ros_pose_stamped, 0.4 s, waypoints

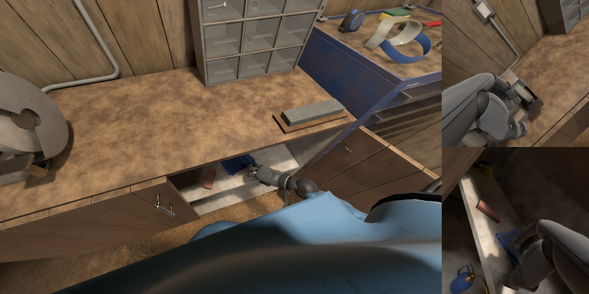R 362 -257 550, 36 7 -93, 71 63 32, 45, tips 16 16 124, 26 77 125, 6 78 125, -15 78 121. L 346 347 1136, -7 1 -100, -99 15 7, 34, tips 16 -22 123, 26 -72 125, 6 -72 124, -15 -73 121. Camera 176 -21 1213, 51 -16 -84, -31 -95 0
right_pose: {position: {x: 0.3623, y: -0.2566, z: 0.5499}, orientation: {x: 0.415, y: 0.891, z: 0.110, w: 0.150}}
right_gripper: {position: 0.0453}
right_thumb: {thumb_x: 0.0165, thumb_y: 0.0158, thumb_z: 0.1237}
right_index: {index_x: 0.0263, index_y: 0.0775, index_z: 0.1249}
right_middle: {middle_x: 0.0056, middle_y: 0.0777, middle_z: 0.1246}
right_ring: {ring_x: -0.0153, ring_y: 0.0778, ring_z: 0.1211}
left_pose: {position: {x: 0.3458, y: 0.3465, z: 1.1356}, orientation: {x: 0.652, y: -0.758, z: -0.026, w: 0.022}}
left_gripper: {position: 0.0342}
left_thumb: {thumb_x: 0.0164, thumb_y: -0.0216, thumb_z: 0.1232}
left_index: {index_x: 0.0258, index_y: -0.0722, index_z: 0.1246}
left_middle: {middle_x: 0.0056, middle_y: -0.0723, middle_z: 0.1242}
left_ring: {ring_x: -0.0149, ring_y: -0.0729, ring_z: 0.1209}

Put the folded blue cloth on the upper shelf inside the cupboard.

right_pose: {position: {x: 0.3348, y: -0.2517, z: 0.5666}, orientation: {x: 0.542, y: 0.820, z: 0.122, w: 0.141}}
right_gripper: {position: 0.0455}
right_thumb: {thumb_x: 0.0166, thumb_y: 0.0159, thumb_z: 0.1237}
right_index: {index_x: 0.0263, index_y: 0.0776, index_z: 0.1250}
right_middle: {middle_x: 0.0056, middle_y: 0.0775, middle_z: 0.1245}
right_ring: {ring_x: -0.0156, ring_y: 0.0773, ring_z: 0.1211}
left_pose: {position: {x: 0.3462, y: 0.3467, z: 1.1354}, orientation: {x: 0.652, y: -0.758, z: -0.026, w: 0.022}}
left_thumb: {thumb_x: 0.0165, thumb_y: -0.0214, thumb_z: 0.1232}
left_index: {index_x: 0.0264, index_y: -0.0722, index_z: 0.1246}
left_ring: {ring_x: -0.0154, ring_y: -0.0732, ring_z: 0.1209}
